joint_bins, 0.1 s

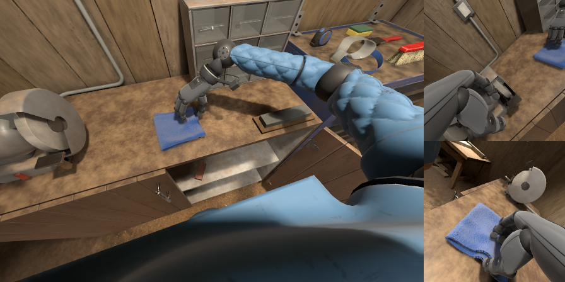R joints 81 35 -77 92 107 -62 -47, 512 -64 895, -2 11 -99, -8 99 11, 40, tips 16 21 124, 26 78 124, 6 78 124, -15 73 121. L joints 119 87 -64 134 103 -97 41, 346 347 1135, -7 1 -100, -99 15 7, 34, tips 16 -22 123, 26 -72 125, 6 -72 124, -15 -73 121. Torso joints 297. Camera 146 -21 1285, 51 -16 -85, -31 -95 0

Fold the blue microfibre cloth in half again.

134 117 124 127 120 127 144 97 128 128 128 128 128 128 128 127 127 128 128 128 128 128 128 128 128 128 128 91 128 128 128 128 128 128 128 128 128 128 128 128 128
